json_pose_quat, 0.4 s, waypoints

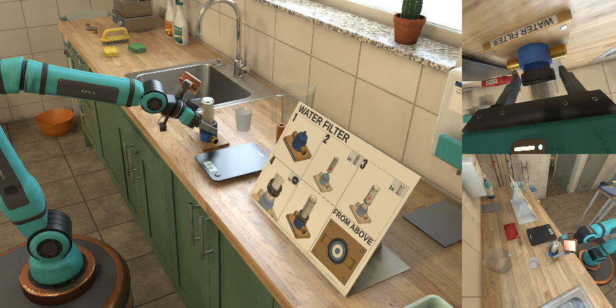R 611 -139 62, 80 -17 -58, 20 98 0, 77. Base. Camera -83 -1381 771, 46 73 -50, 85 -53 0
{"arm": {"position": [0.611, -0.139, 0.062], "rotation": [0.457, 0.092, 0.883, -0.047], "gripper": 0.077}, "base": [0.000, 0.000, 0.000]}

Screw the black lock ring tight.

{"arm": {"position": [0.612, -0.138, 0.063], "rotation": [0.456, -0.124, 0.879, 0.063]}}
